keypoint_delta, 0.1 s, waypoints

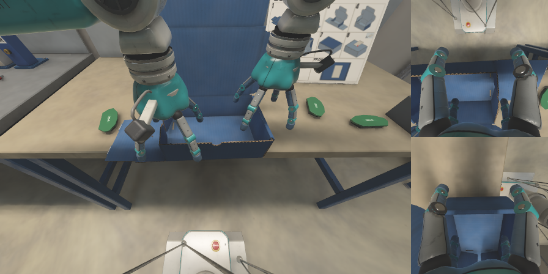R 135 216 265, 0 100 0, -69 0 -73, 126, tips 0 -73 123, 72 0 123, 0 73 123, -73 0 123. L -66 216 186, 2 100 0, -72 1 -69, 126, tips 0 73 123, 73 0 123, 0 -72 123, -72 0 123. Base. Head 0 50. Camera 1109, 0 77 64, 100 0 0

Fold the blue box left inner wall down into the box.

R474491500501500498499500500t500500500i501500501m500499500r500500501 L445505490501500499500499500t500501500i499500500m500500500r501500501 B500500500 E499497
